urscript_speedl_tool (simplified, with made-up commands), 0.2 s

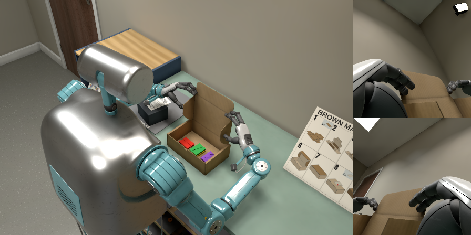R 202 941 986, -50 31 81, 7 -91 40, 77, tips 16 1 124, 22 92 126, 4 93 125. L 51 939 1149, 77 31 -56, -41 91 -5, 76, tips 16 -1 124, 21 -92 126, 4 -93 125. Base. Camera 1146, 0 67 74, 100 0 0

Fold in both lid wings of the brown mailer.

right: speedl(in_tool([-0.008, -0.010, -0.028, -0.60, 0.27, 0.20]), a=5)
right: rq_move(55)
right: set_thumb([-0.004, 0.007, -0.001])
right: set_index([0.000, 0.000, 0.000])
right: set_middle([0.001, -0.005, 0.001])
left: speedl(in_tool([-0.011, 0.008, -0.027, 0.60, 0.27, -0.17]), a=5)
left: rq_move(53)
left: set_thumb([0.000, 0.000, 0.000])
left: set_index([0.000, 0.000, 0.000])
left: set_middle([0.000, 0.000, 0.000])
set_base([0.000, 0.000, 0.00])
